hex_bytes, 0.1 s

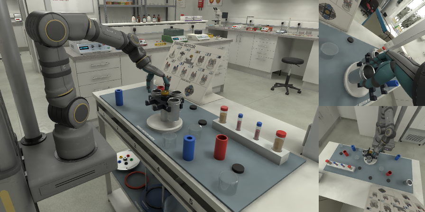R -6 319 852, 0 100 -6, 99 -1 -13, 51, tips 13 7 105, 18 71 105, 3 70 106. Base. Camera 462, 0 42 91, 100 -1 0

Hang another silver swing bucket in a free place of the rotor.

80080080080080080044E7FF82B80180A7F2802800800800800800800
